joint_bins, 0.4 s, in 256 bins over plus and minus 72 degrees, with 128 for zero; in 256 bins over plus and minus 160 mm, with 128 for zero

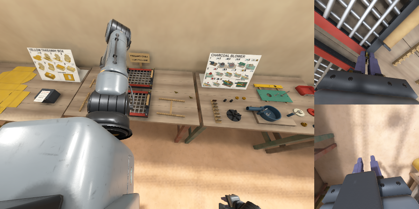R joints 59 11 -79 43 -69 -23 115, 555 -130 771, 0 0 -100, 0 -100 0, 24. L joints -14 102 -111 86 36 15 -155, -113 711 876, 0 0 -100, -94 -34 0, 13. Torso joints 486. Base. Head 85 58. Camera 166 69 1605, 5 53 -85, 100 -9 0

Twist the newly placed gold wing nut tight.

128 128 128 128 128 128 128 65 128 128 128 128 129 128 129 120 128 128 128 128 128 128
